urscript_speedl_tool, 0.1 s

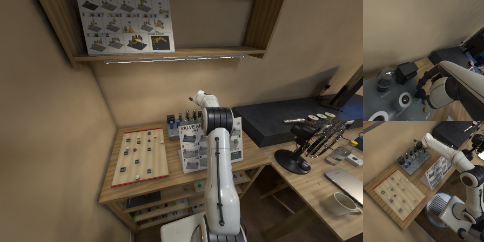R 219 628 836, 0 100 0, 78 0 63, 0, tips 4 52 176, 38 79 178, 9 63 97, -14 59 86, -31 58 78. Base. Camera 1545, 0 61 79, 100 0 0

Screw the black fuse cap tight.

speedl(in_tool([0.000, 0.000, 0.000, 0.00, 0.00, 0.00]), a=5)
rq_move(255)
set_thumb([0.000, 0.000, 0.000])
set_index([-0.016, 0.011, 0.005])
set_middle([0.000, 0.000, 0.000])
set_ring([0.000, 0.000, 0.000])
set_little([0.000, 0.000, 0.000])
set_base([0.000, 0.000, 0.00])
